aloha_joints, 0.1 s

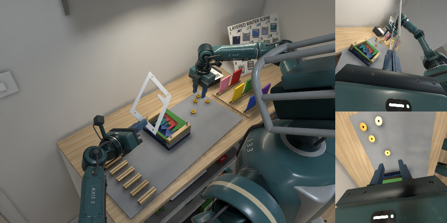R joints 103 49 -105 91 -82 84 -47, 504 -267 952, 1 1 -100, -100 4 -1, 40. L joints 68 70 -68 110 -22 45 -46, 446 138 1094, 14 -98 -14, -85 -20 49, 1. Torso joints 367. Base. Camera 9 515 1694, 48 -55 -69, -73 -68 3
[1.194, 1.214, -1.183, 1.918, -0.389, 0.777, -0.798, 0.01, 1.795, 0.854, -1.834, 1.597, -1.425, 1.466, -0.814, 0.36, 0.367, 0.000, 0.000, 0.000]

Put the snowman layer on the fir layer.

[1.177, 1.202, -1.197, 2.004, -0.375, 0.603, -0.709, 0.00, 1.795, 0.854, -1.834, 1.597, -1.425, 1.466, -0.814, 0.36, 0.367, 0.000, 0.000, 0.000]
